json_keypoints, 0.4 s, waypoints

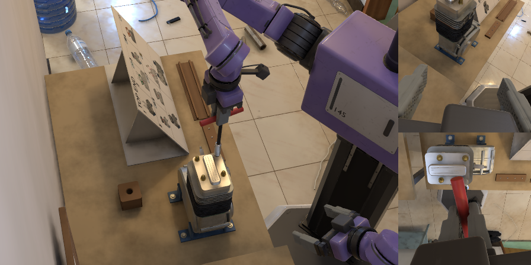R 365 -248 454, 0 0 -100, -37 -93 0, 13. L 395 63 365, -10 -80 -59, -99 13 0, 94. Base. Camera 1100 268 1592, -47 -37 -80, -66 75 5
{"right": {"points": [364.8, -247.3, 574.1, 370.8, -232.3, 454.0, 358.4, -263.0, 454.1]}, "left": {"points": [407.1, 159.1, 435.6, 338.2, 70.5, 364.6, 451.2, 55.7, 364.9]}, "base": [0.0, 0.0, 0.000]}

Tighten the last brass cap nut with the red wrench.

{"right": {"points": [360.2, -248.6, 574.0, 374.5, -244.9, 454.0, 345.7, -251.4, 454.0]}, "left": {"points": [407.0, 159.4, 435.6, 338.1, 70.7, 364.7, 451.1, 56.0, 364.8]}}
